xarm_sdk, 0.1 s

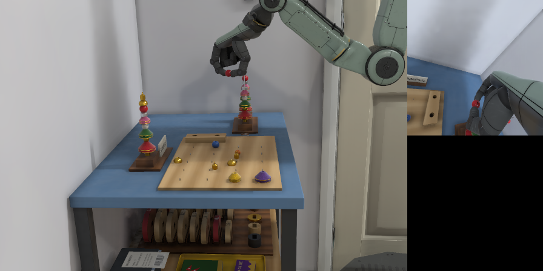R 568 40 940, 7 -2 -100, 90 -42 8, 6, tips 23 37 128, 24 73 130, 8 53 78, -13 50 69. Base. Camera 276 1308 1155, 27 -92 -29, -96 -27 -4
arm.set_servo_cartesian([568.0, 40.1, 940.1, 175.7, -0.7, 64.9])
arm.set_gripper_position(47)
arm.move_thumb(22.7, 37.2, 127.9)
arm.move_index(23.9, 72.5, 130.5)
arm.move_middle(8.3, 53.0, 78.3)
arm.move_ring(-13.4, 50.4, 69.2)
base.move(0.0, 0.0, 0.0)

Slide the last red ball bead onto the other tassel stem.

arm.set_servo_cartesian([550.2, 1.2, 949.5, 176.0, -0.2, 64.8])
arm.set_gripper_position(0)
arm.move_thumb(22.8, 40.0, 126.7)
arm.move_index(24.5, 68.9, 129.1)
arm.move_middle(8.3, 53.0, 78.8)
arm.move_ring(-13.4, 50.5, 69.2)
base.move(0.1, 0.0, 0.0)
